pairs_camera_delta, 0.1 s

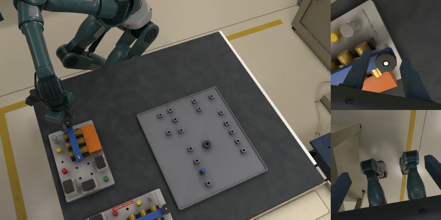R -634 -373 1122, -4 50 86, -63 -68 37, 110. L -342 44 1070, -3 52 85, 27 -82 51, 45. Base. Camera 1034, 4 -50 -86

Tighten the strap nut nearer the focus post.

R: position x=+0 y=+0 z=+0 | L: position x=+0 y=+0 z=+0 rotation rx=+0.7 ry=-7.8 rz=-13.1 | base forward=+0 left=+0 turn_left=+0.0
